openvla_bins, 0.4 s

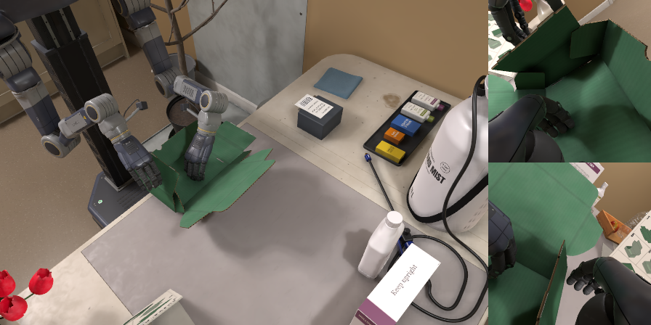R -282 38 1117, 12 69 72, 66 48 -57, 67, tips 13 6 124, 21 88 125, 4 88 125, -13 88 121, -27 90 109. L -151 20 1238, 6 65 76, 52 -67 53, 48, tips 16 -14 124, 21 -78 125, 4 -78 125, -12 -79 122, -28 -80 109. Base. Camera 1719, -6 -64 -76

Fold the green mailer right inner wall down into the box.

141 117 137 135 134 145 180 129 127 128 128 128 128 128 128 128 128 128 128 128 128 128 128 128 128 128 128 128 129 127 127 128 128 128 128 128 128 128 128 128 128 128 128 128 128 128 128
